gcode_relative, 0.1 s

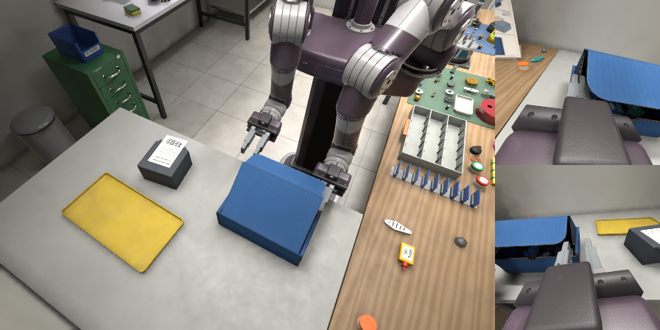R 428 -128 126, 99 5 -10, 6 -99 10, 28. L 494 107 102, 100 1 -5, 1 -100 1, 2. Base. Camera 857 102 710, -52 -29 -80, -49 87 0

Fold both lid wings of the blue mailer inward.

T1 G91 G1 X-1.5 Y-0.4 Z5.5 A-3.3 B1.6 C1.6 S27.8
T2 G91 G1 X0.0 Y-0.3 Z0.0 A0.0 B0.0 C0.0 S0.5
